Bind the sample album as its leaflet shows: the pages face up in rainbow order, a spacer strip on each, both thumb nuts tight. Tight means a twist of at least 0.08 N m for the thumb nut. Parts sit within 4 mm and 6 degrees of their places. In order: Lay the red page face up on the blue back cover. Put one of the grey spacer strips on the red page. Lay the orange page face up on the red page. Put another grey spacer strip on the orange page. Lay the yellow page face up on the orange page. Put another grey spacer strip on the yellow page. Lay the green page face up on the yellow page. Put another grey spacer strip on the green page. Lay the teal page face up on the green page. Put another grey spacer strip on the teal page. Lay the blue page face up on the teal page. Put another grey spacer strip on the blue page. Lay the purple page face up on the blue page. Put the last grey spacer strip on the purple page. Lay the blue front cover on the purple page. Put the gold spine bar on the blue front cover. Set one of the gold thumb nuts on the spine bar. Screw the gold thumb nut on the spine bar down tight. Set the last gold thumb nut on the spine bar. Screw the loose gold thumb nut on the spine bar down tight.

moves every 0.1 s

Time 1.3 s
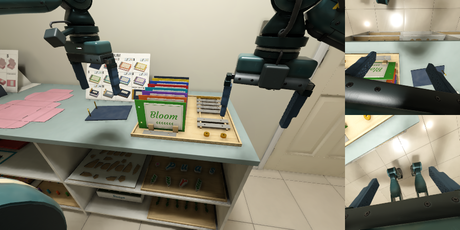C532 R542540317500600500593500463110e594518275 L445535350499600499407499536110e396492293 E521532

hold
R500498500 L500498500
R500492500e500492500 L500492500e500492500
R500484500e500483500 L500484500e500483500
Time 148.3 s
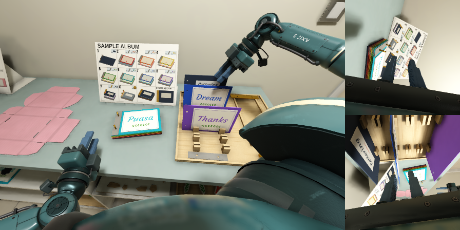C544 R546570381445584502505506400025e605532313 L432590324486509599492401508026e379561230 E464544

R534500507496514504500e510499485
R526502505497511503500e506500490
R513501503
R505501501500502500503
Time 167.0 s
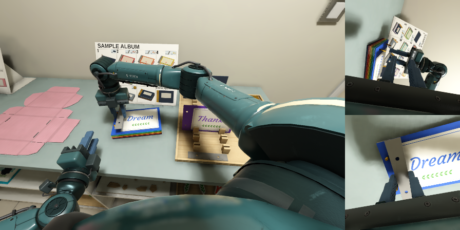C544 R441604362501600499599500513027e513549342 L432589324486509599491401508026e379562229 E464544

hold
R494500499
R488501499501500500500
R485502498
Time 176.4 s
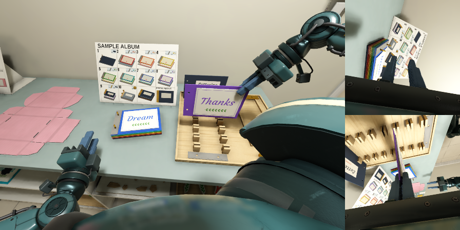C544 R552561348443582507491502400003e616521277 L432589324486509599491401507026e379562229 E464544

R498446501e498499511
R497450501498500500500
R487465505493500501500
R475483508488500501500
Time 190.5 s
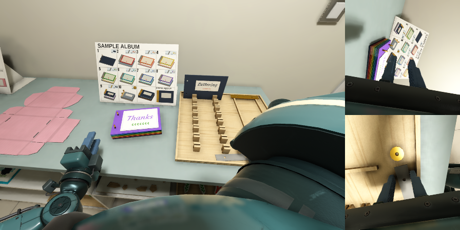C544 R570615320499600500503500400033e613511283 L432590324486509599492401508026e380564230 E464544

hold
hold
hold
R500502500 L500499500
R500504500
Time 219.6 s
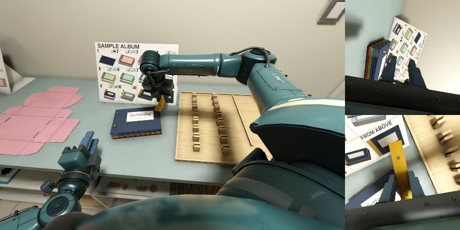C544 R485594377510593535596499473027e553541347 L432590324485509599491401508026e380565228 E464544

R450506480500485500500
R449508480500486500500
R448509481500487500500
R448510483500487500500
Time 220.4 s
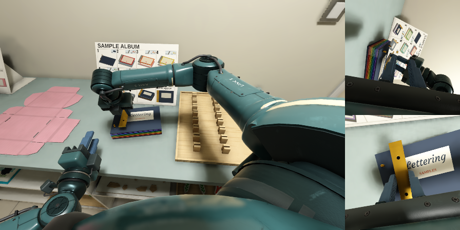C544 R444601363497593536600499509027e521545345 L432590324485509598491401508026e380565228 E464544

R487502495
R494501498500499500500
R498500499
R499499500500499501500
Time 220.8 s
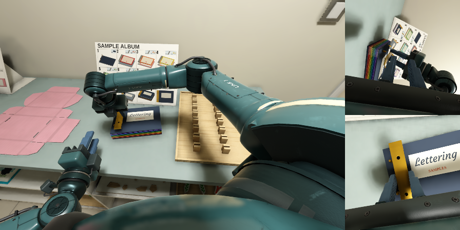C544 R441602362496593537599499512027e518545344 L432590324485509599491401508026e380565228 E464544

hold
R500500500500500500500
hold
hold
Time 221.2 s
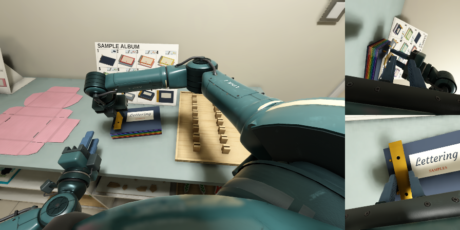C544 R440602362496593537599500512027e518545344 L432590324485509599491401508026e380565228 E464544

R495500499
R490500498
R487501498
R489502499
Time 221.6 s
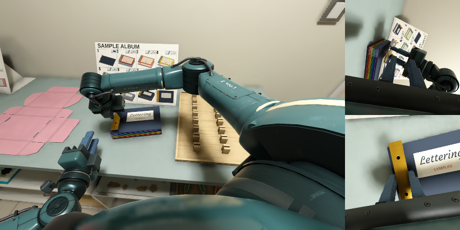C544 R437602361496593536599499512027e514546343 L432590324485509599491401508026e380565228 E464544

R494502499501500500500 L500500500
R498503499
hold
R499502500
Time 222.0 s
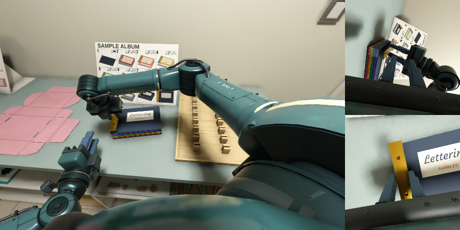C544 R435604361496593537599499512027e512546342 L432590324485509599491401508026e380565228 E464544

hold
R500501499
R501501499
hold
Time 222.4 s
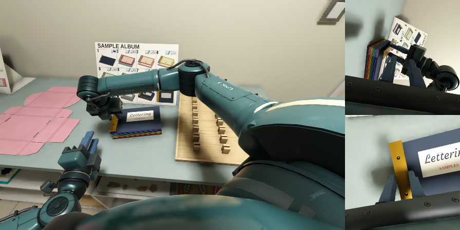C544 R435604361496593537599499512027e512546342 L432590324485509599491401508026e380565228 E464544

R501501500
R501501501
R500501501
R500502500
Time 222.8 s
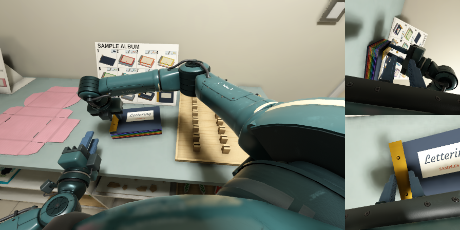C544 R436605361496593537599500512027e513547342 L432590324485509599491401508026e380565228 E464544

R500502500500500499500
R500502500
R500501500
hold
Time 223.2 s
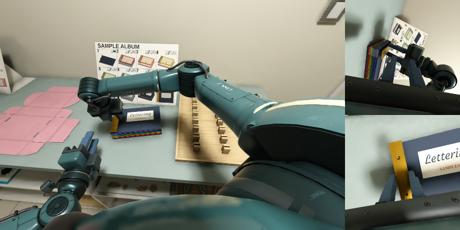C544 R436606361497593537599499512027e512547342 L432590324485509599491401508026e380565228 E464544

hold
R500502500
R500504500500500500514
R500503499500500500509
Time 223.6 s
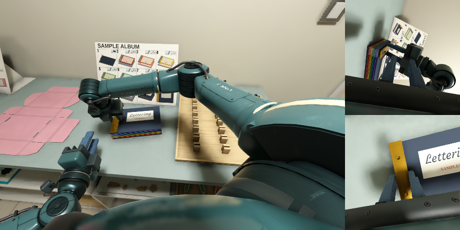C544 R436607361497593537599499512027e512548341 L432590324485509599491401508026e380565228 E464544

hold
hold
hold
R500500500
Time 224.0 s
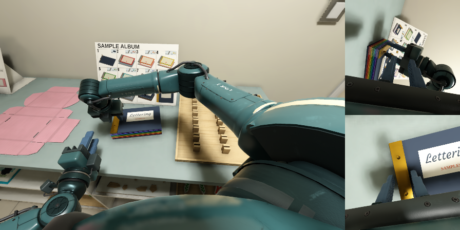C544 R435607361497593537599499512036e512548341 L432590324485509599491401508026e380565228 E464544

R501499501
R503489500500501500500
R508479499499502501500
R523479495499505502500
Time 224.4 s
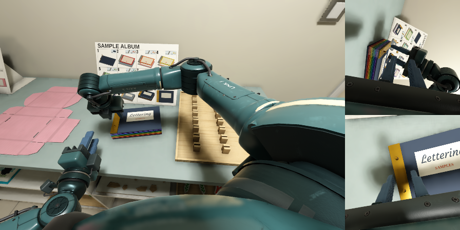C544 R438601361496593537599500510036e514546343 L432590324485509599491401508026e380565228 E464544

R539486492498509502500
R549492490497511503500
R552497490497512503500
R554501489497512502500
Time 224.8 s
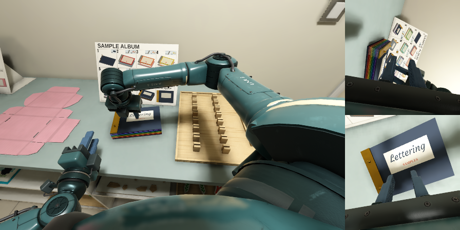C544 R458598356498594534600504495036e531544347 L432590324485509599491401508026e380565228 E464544

R554501488496512502500
R555500488496512502500
R554500489496512502500
R553501488496512502500
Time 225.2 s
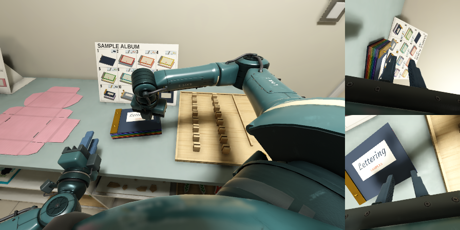C544 R481598351500596530597507478036e552545346 L432590324485509599491401508026e380565228 E464544

R553500488496512502500
R553501489497511502500
R553502489496511502500
R553501489496512502500
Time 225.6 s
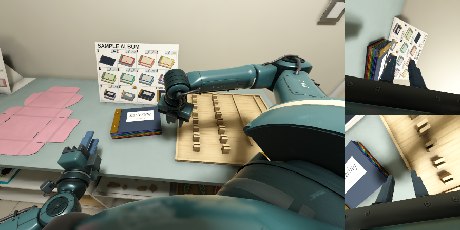C544 R503598347500597525592509462036e575543339 L432590324485509599491401508026e380565228 E464544

R553501489496512501500
R552501488496511501500
R551501488496511502500
R551501489495511502500
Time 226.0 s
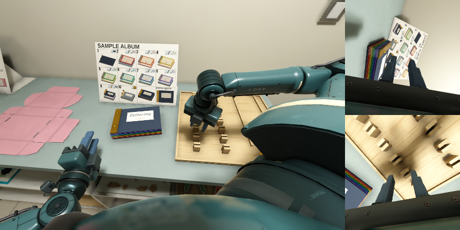C544 R525599341501598519584510447036e596538325 L432590324485509599491401508026e380565228 E464544

R552501489495511501500
R553500489495511501500
R553499488495511501500e531483441
R552499488495512501500e526485440
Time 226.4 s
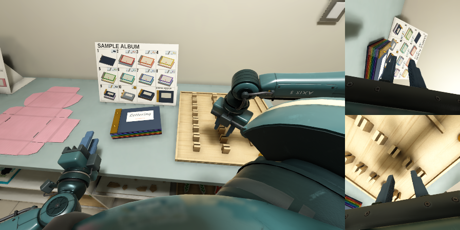C544 R547599336502599512574507433036e611530301 L432590324485509599491401508026e380565228 E464544

R550500487495512502500e518485441
R549500483495511501500e513485441
R548500478495510501500e507487441
R546502475495510501500e502488444
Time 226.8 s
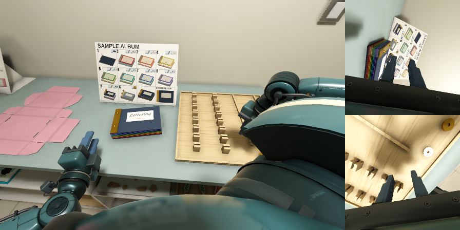C544 R568599328500600505562504422036e617524276 L432590324485509599491401508026e380565228 E464544

R544506474495510501505e498489449
R537507478496508500500e496491461
R528506484497505500500e496494473
R515504491498502500497
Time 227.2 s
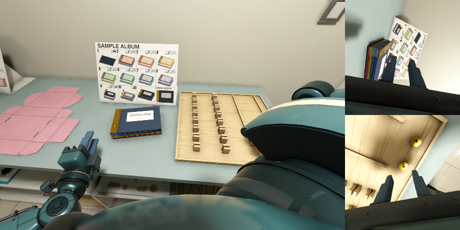C544 R582601320499600500554500416041e616521259 L432589324485509599491401508026e380565228 E464544

hold
hold
hold
hold
hold
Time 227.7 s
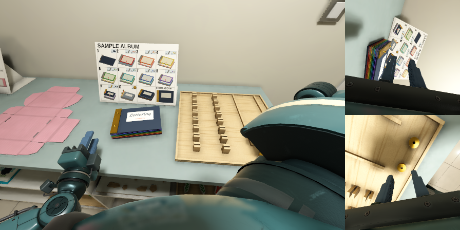C544 R582601319500600499554500416038e615520258 L432589324485509599491401508026e380565228 E464544

R501511501500496500500
R501522502500492500500
R500528501500491500500
R499527501500492500500e503507514
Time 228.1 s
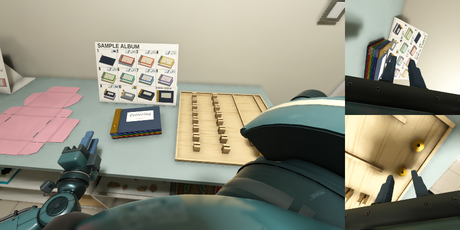C544 R582609320500600499561499421038e616521262 L432589324485509599491401508026e380565228 E464544

R500521500e503507508
R500513501
R500506500
R500502501
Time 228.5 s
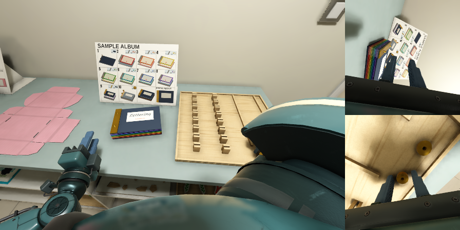C544 R582616320500600499564499423038e617524265 L432590324485509599491401508026e380565228 E464544

hold
R500500500
R500500500500500500476
hold
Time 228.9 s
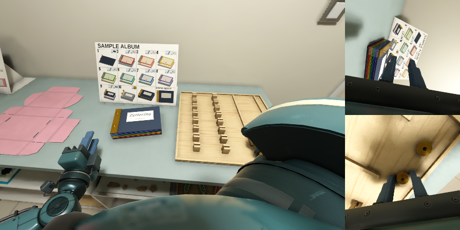C544 R583616320500600499564499423029e617524265 L432590324485509599491401508026e380565228 E464544

hold
hold
R500498500
R500487499
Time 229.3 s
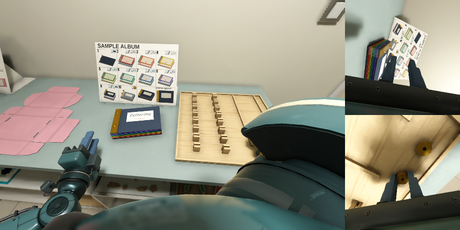C544 R583615320500600499564499423024e617524265 L432590324485509599491401508026e380565228 E464544

R499474499
R499469499
R500472500e498496486
R500483500
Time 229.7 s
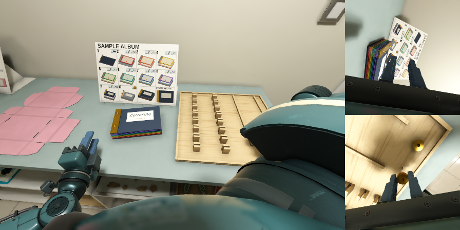C544 R582603320500600499564500423024e616520259 L432590324485509599491401508026e380565228 E464544

hold
hold
hold
R491497506500498500500 L511502507499505500496e501495509
R479494513501495500500 L523504515498510501491e503488521
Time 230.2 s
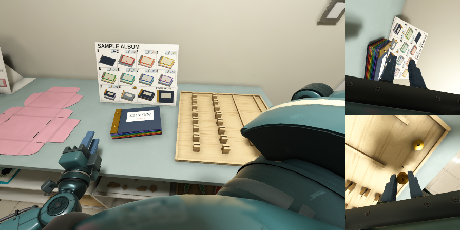C544 R581602321500600499565500424024e616521260 L433590325488509599491401508024e380564230 E464544

R466494520500492500500 L534506523496514501500e507479534
R458495523500490500500 L540506526495516501495e510475538
R453495524500489500500 L543506526495518502500e514473539
R451496523500489500500 L543508524495518502496e516475536
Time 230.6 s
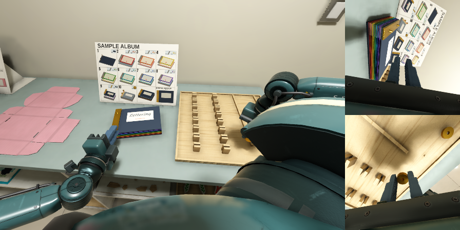C544 R565600330500600499575499434024e617525280 L449592335510515598496401515012e384555244 E464544

R451497521500490501500 L543508524495518502500e518481532
R450499518500490501500 L543508524494518501500e521479532
R450500517500490500500 L542506523494518501500e522482529
R450500517501490500500 L540506522495518502493e524489526
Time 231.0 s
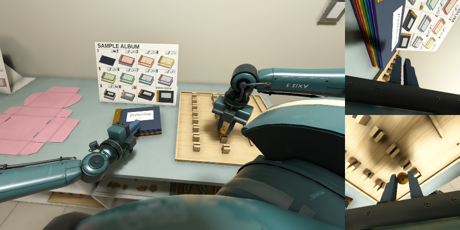C544 R544599338501600499584499445024e609532306 L467595345534522591503403523007e393547258 E464544

R450499518501490501500 L534510520496515502500e522499520
R450499518500490501500 L526514517497510501500e520509515
R449500517500489500500 L517519513498505500500
R449500517500489500500 L509521509
